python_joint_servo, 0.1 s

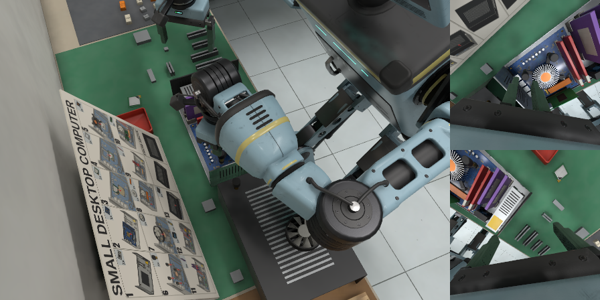R joints 149 64 -102 127 107 -93 18, 401 -278 957, 0 0 -100, 70 -71 0, 110. L joints 120 12 -81 97 90 -99 -152, 461 -11 897, 0 0 -100, -84 -54 0, 26. Torso joints 333. Base. Camera 668 400 1641, -24 -45 -86, -87 50 -2
right.servo_j([2.604, 1.111, -1.773, 2.217, 1.872, -1.623, 0.312])
right.gripper.move(0.110)
left.servo_j([2.102, 0.202, -1.420, 1.699, 1.563, -1.721, -2.645])
left.gripper.move(0.026)
torso.move(0.333)
base.move(0.000, 0.000, 0.000)

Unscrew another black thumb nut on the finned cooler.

right.servo_j([2.612, 1.112, -1.767, 2.216, 1.879, -1.630, 0.313])
left.servo_j([2.107, 0.204, -1.427, 1.707, 1.562, -1.712, -2.707])
torso.move(0.330)
